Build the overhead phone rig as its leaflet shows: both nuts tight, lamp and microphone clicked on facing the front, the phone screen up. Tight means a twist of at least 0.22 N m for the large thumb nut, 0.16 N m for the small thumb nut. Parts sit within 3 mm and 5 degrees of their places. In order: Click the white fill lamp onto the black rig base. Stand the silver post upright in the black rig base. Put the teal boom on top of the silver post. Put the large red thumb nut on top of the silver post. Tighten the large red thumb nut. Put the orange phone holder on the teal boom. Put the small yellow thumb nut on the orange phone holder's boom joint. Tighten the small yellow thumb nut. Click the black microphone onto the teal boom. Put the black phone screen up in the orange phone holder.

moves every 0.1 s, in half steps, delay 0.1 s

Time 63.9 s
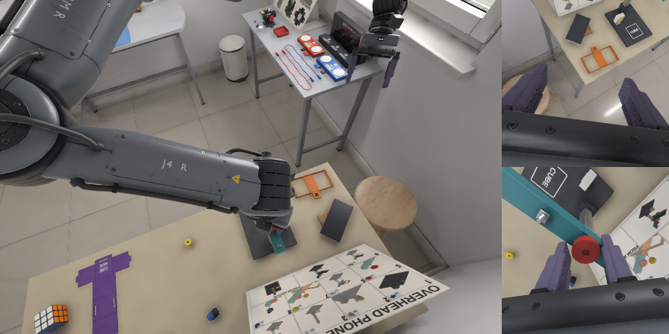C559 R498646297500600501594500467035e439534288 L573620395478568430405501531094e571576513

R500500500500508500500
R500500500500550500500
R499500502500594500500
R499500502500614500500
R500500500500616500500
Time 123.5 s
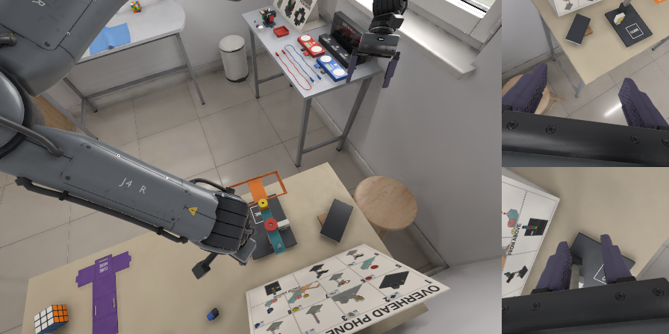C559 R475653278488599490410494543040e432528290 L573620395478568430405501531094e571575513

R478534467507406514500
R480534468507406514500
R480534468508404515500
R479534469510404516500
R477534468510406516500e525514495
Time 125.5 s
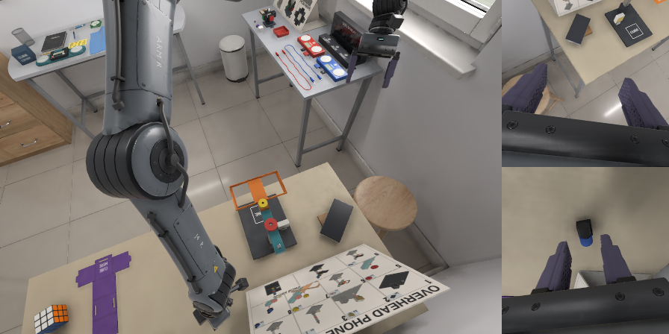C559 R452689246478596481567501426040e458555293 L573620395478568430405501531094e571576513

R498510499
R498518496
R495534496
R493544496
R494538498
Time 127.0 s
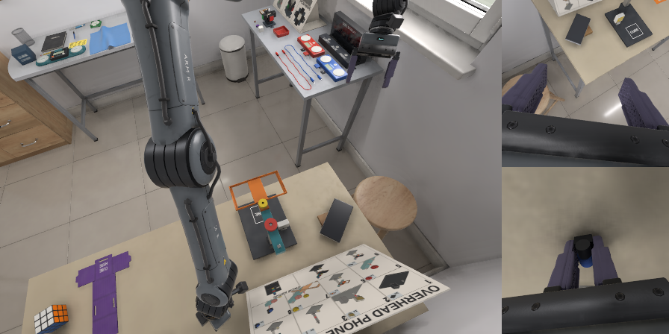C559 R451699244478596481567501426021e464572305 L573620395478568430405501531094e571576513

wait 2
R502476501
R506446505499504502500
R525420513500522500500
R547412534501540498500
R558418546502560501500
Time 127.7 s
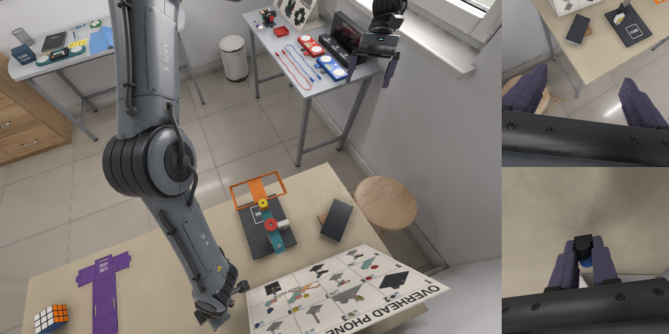C559 R453689246477596482562500421021e459556293 L573620395478568430405501531094e571576513

R557424550502576501500e504452480
R557426550502584501500e507462485
R556424549502586501500
R556424552502586501500
R556424554502584501500
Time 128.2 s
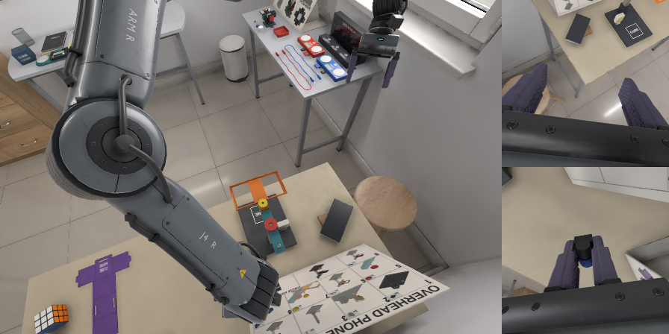C559 R470667259471596501498500400021e457542287 L573620395478568430405501531094e571576513

R560426550502584501500
R565428546502584501500
R564432548502584501500
R567436551502582501500
R570440553502572501500
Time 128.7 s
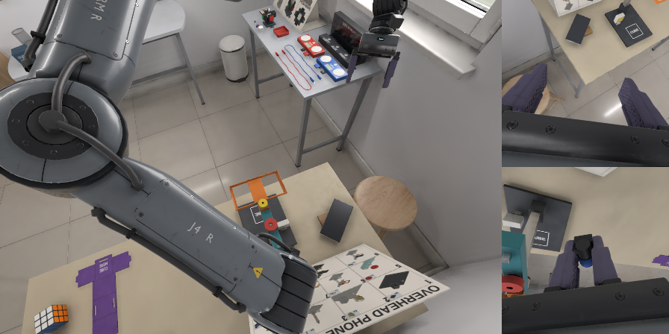C559 R487647272480596521427500432021e452535286 L573620395478568430405501531094e571576513

R572448554501556498500
R554482542501532498500
R531514523
R514518511
R503506503500502500500
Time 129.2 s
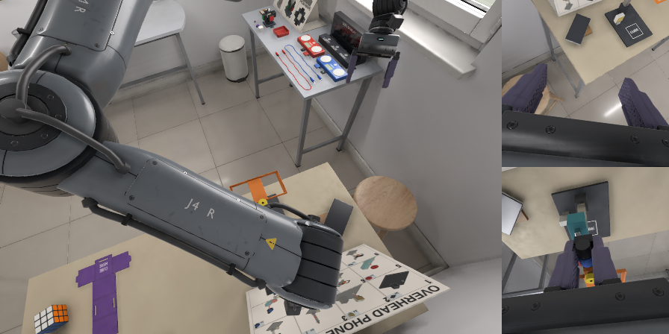C559 R503639283491596528405500468021e451534286 L573620395478568430405501531094e571576513

hold
R498500499500500500500
R500502500
R502506501499498502500e510496498
R503508503
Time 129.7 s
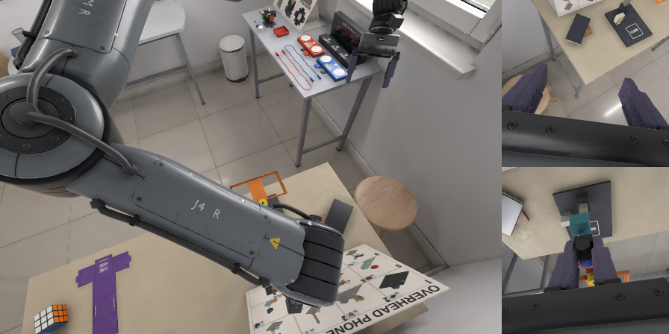C559 R503640284491595528405500468021e452534286 L573620395478568430405501531094e571576513

R506508502499498502500
R502510501499498502500
R500512503
R499514502
hold
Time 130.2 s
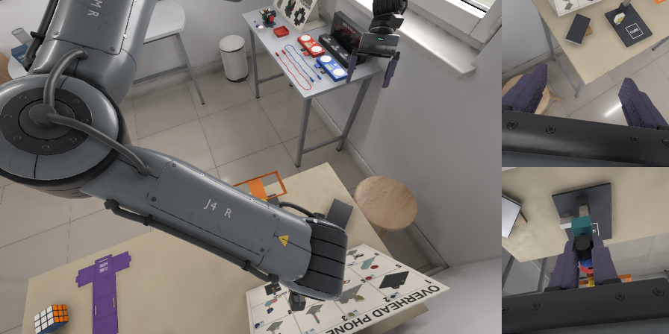C559 R504642284489596527406499467021e454535286 L573620395478568430405501531094e571576513

R500504503
hold
hold
R499508502
R500514503
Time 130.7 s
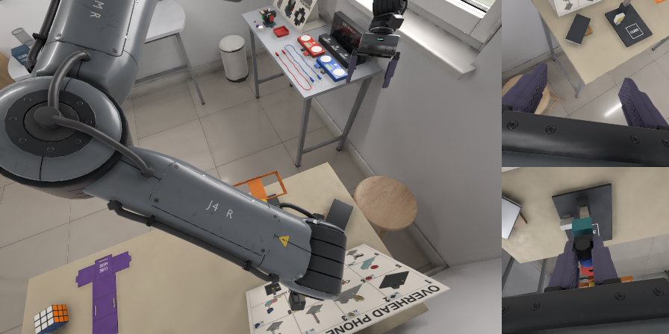C559 R504644284489596527406499467021e455535286 L573620395478568430405501531094e571576513

R502512501
R502510501
R500508500
hold
R497504503
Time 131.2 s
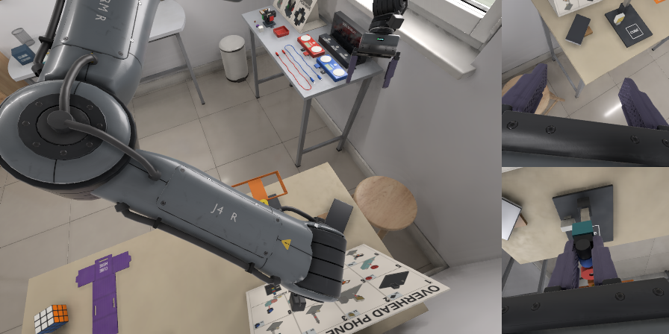C559 R504645284489596528406499467021e456536286 L573620395478568430405501531094e571576513

R499500504
hold
R499500502
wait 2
R499504502
R499506502500500500514
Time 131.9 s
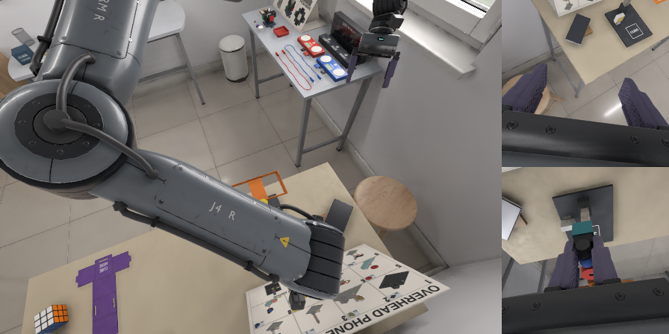C559 R504645285490596527406499467021e455536286 L573620395478568430405501531094e571576513

R499508502500500500512
hold
hold
R499506504
hold
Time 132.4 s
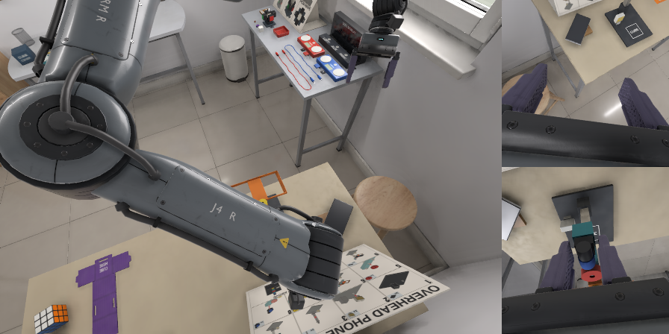C559 R504646285490596527406499467033e455536286 L573620396478568430405501531094e571576513

R503496497
R504480493
R508468481500496500540
R523494459499482494540
R541534448499464489540
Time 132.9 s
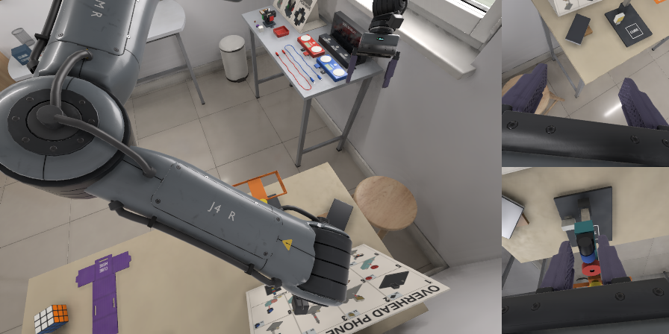C559 R505642281490596526407500464033e455535286 L573620395478568430405501531094e571576513

R555554465498442483540
R563558490498428477540
R566554508498422477537
R568548518497420479500
R572544526494420479500
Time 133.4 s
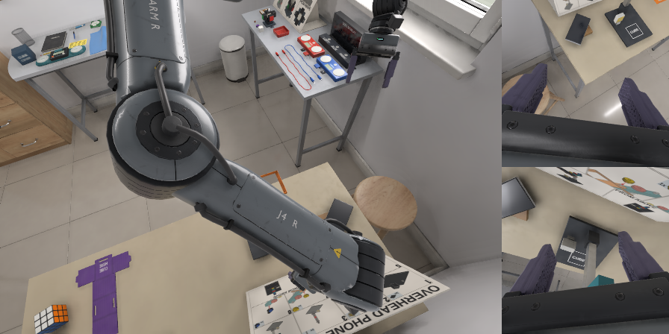C559 R521656277493598520446513417088e473542288 L573620395478568430405501531094e571576513

R571546530493420481500
R566548534494420482500
R564546535494420485500
R559544539493420486500e559512529
R554542545492420488500
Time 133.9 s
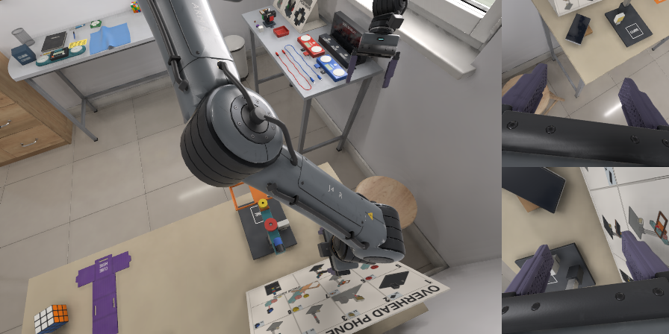C559 R540669286497599511522511403089e490548294 L573620395478568430405501531094e571576513

R546544551492420491500
R541548560492420491500
R535550571492428494500
R525550573494442495500
R514546556495466496500
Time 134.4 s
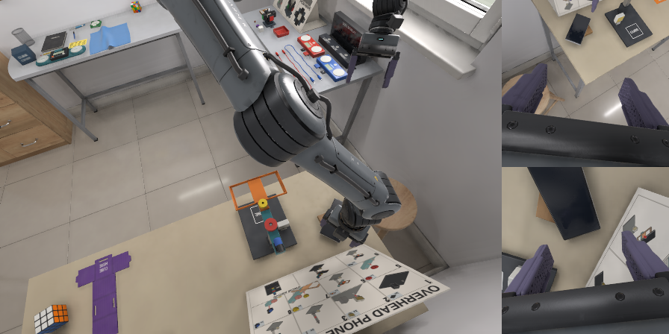C559 R551682303500600503582502442089e504553304 L573620395478568430405501531094e571576513

R503538531498486499500
R500520513
R502506504
hold
hold
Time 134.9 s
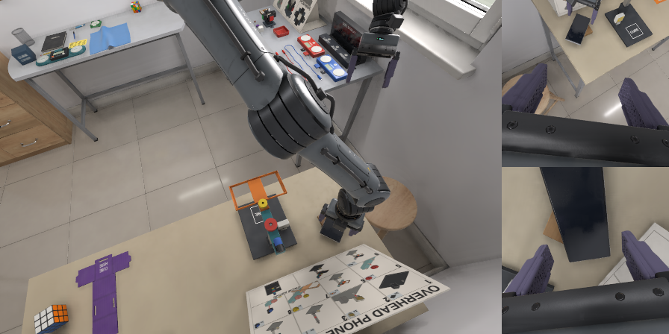C559 R552688309501600502588500452089e508558311 L573620395478568430405501531094e571576513

R500508500
R500516500
R499528502
R499534502
R497530500
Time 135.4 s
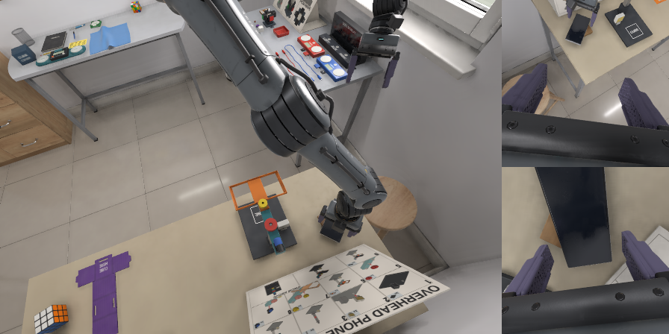C559 R552693309501600502587500451089e509561313 L573620395478568430405501531094e571576513

R500518500
hold
R500502500
R500500500498500499460
R500500500498500499460
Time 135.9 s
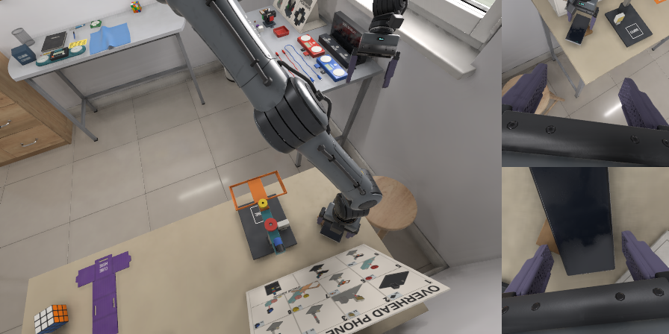C559 R552697309501600502587500451089e509565318 L573620395478568430405501531094e571576513

R501500498500500500460
hold
R500500500500500500460
R498500499500500500460
R500500500500500500490
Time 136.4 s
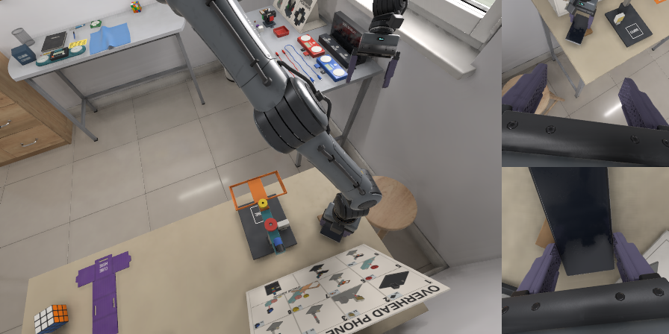C559 R552697309501600502587500451069e509565318 L573620395478568430405501531094e571576513

R500500500500500500490
R500500500500500500490
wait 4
R497478503
R493450505500502500500
R487416503500506500500
R479392506502510501500
R472382508502518501500
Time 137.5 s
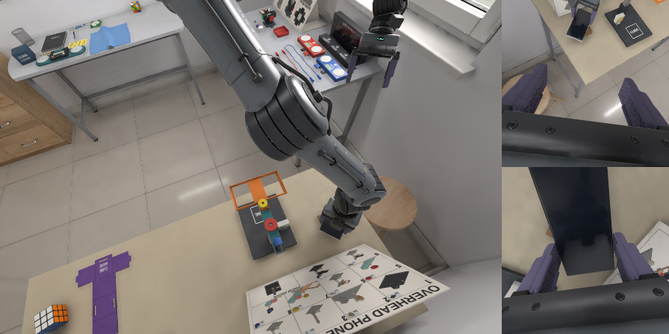C559 R550686310501600501586499450069e506556307 L573620395478568430405501531094e571576513

R465384508502524501500
R458388504502526501500
R450394500500528500500
R439400504500528500500
R429410511502528501500
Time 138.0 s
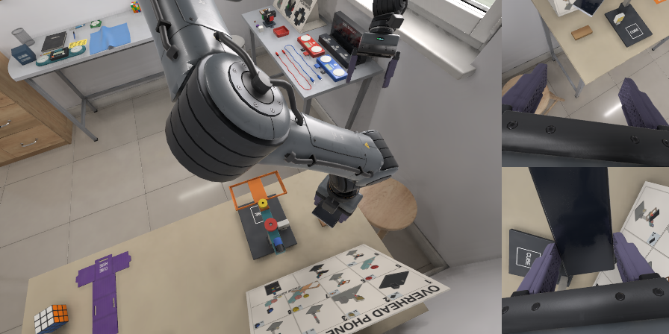C559 R540655311502600500573499432069e489535290 L573620395478568430405501531094e571576513

R415424512502528501500
R403438513502528501500
R392454517500528503500e400472490
R387470523500528503500
R385482526500528500500
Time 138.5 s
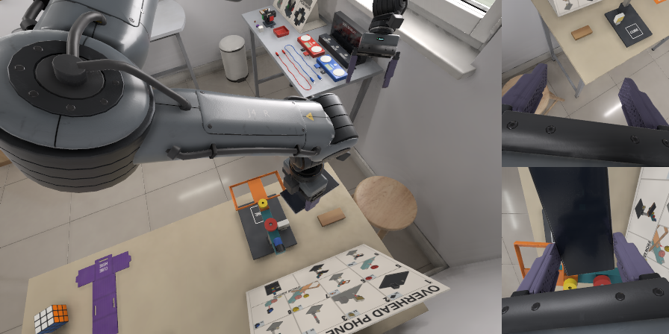C559 R515635315501600500553499415069e462525284 L573620395478568430405501531094e571576513

R384492524500526500500
R393508520500520500500
R408524517502512501500
R440534510502506501500
R473536504
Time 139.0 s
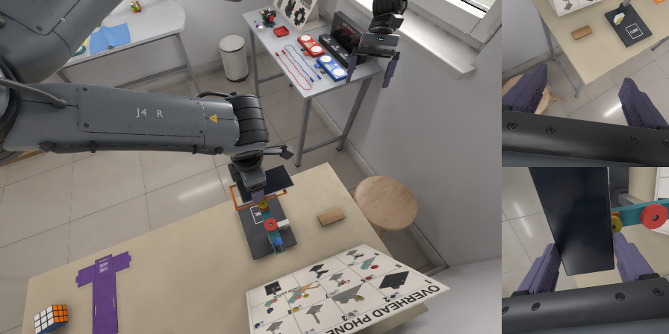C559 R486635321501600500534499406069e433524289 L573620395478568430405501531094e571576513

R493524499
hold
hold
hold
R502508501498500499500
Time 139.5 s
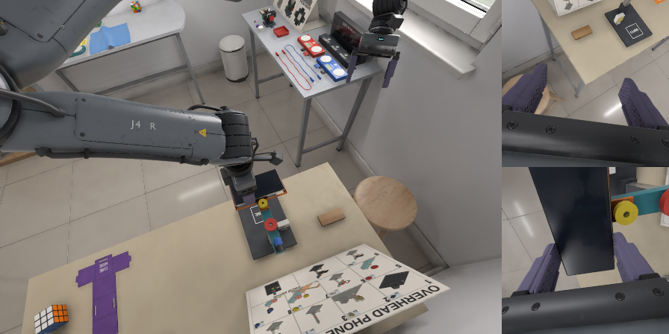C559 R482640321501600500533500406069e432525289 L573620395478568430405501531094e571576513

R502518501
R502518501
R500514500
hold
hold
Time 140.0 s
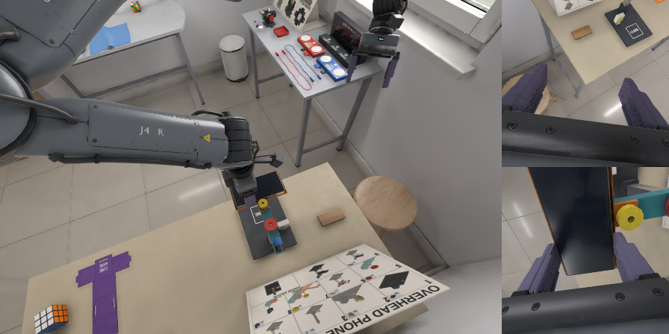C559 R482644321501600499533499406069e434526288 L573620395478568430405501531094e571576513

hold
R503500500498500499514
R503500500498500499509
R500500500
hold
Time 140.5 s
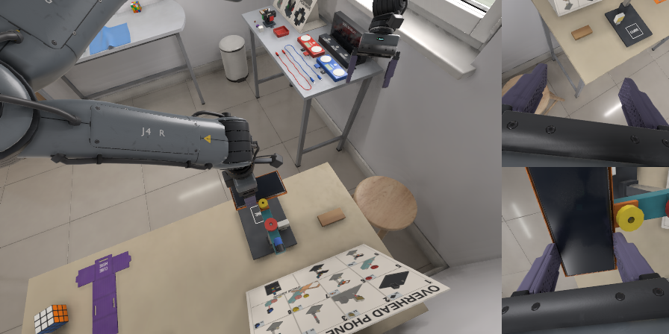C559 R483645321502600498533498406069e435526288 L573620395478568430405501531094e571576513

hold
hold
R499490502
R496470502
R477460496502500494500
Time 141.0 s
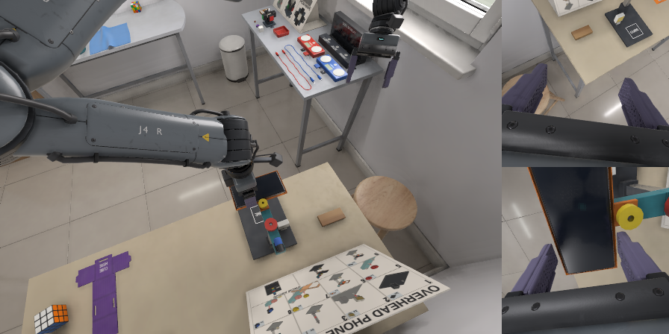C559 R482643322502600499533498406078e434526289 L573620395478568430405501531094e571576513

R447462492503500484500
R418474492502500476515e347436591
R405492492503500468500e369416602
R402498486501500462500e409406591
R400494482500500459500e453412563
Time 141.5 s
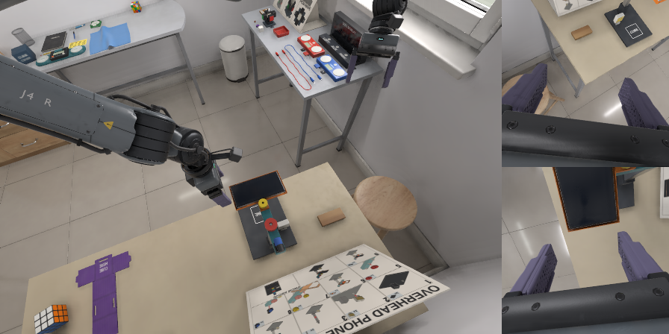C559 R464636320522598501532494405088e404512306 L573620395478568430405501531094e571576513

R408488483499500463500e490432528
R425490484499498476500e509454502
R448494491499498489500e515476492
R477498496e508490494
Re503498497
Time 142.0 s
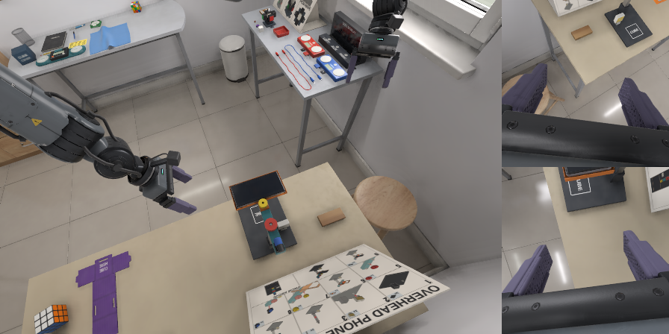C559 R444634316543590501531486406093e400496314 L573620395478568430405501531094e571576513

hold
hold
hold
hold
hold
